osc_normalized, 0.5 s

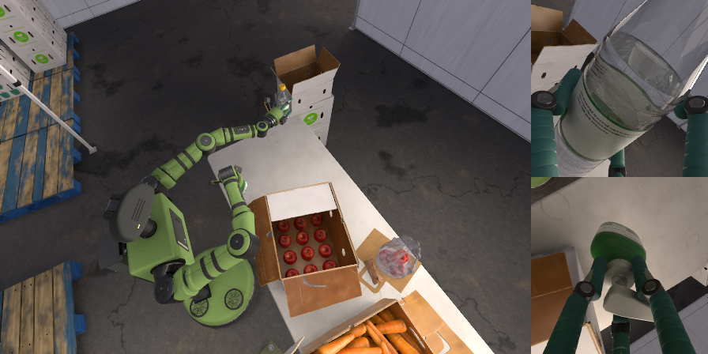R 407 154 406, 7 33 -94, -25 92 31, 30. L 813 471 461, 85 52 -9, 33 -38 86, 81. Camera 410 -477 1455, 11 50 -86, 92 -37 -10

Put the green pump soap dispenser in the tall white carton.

[0.150, -0.503, 0.480, -0.053, -0.174, 0.289, 1.00, 0.000, 0.000, 0.000, 0.000, 0.000, 0.000, -0.41]
